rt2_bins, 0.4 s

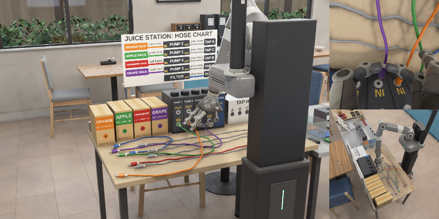R 537 27 848, 13 23 -96, -19 96 21, 7, tips 0 -17 158, 30 94 176, 0 13 160, -30 106 171. Base. Camera -1181 764 1508, 92 -28 -29, -30 -96 -2

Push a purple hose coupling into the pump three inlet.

0 132 128 126 128 128 128 255 128 128 128 128 128 128 128 128 128 128 128 128 128 128 128
